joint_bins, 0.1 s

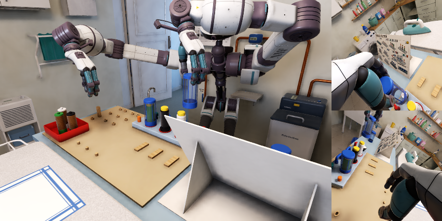R joints -28 118 78 77 126 -77 -47, 791 -435 231, 0 0 -100, 47 88 0, 55, tips 21 21 153, 30 96 155, 6 95 155. L joints 157 20 -94 97 87 -112 117, 722 -12 299, 0 0 -100, -67 -74 0, 48, tips 21 -23 153, 30 -91 155, 6 -90 154. Torso joints 280. Base. Camera 1444 192 479, -85 -36 -38, -38 92 -2

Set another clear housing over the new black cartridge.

128 128 128 128 128 128 128 117 128 128 128 128 128 128 128 128 128 130 123 126 124 134 126 140 71 128 128 128 128 128 128 128 128 128 128 128 128 128
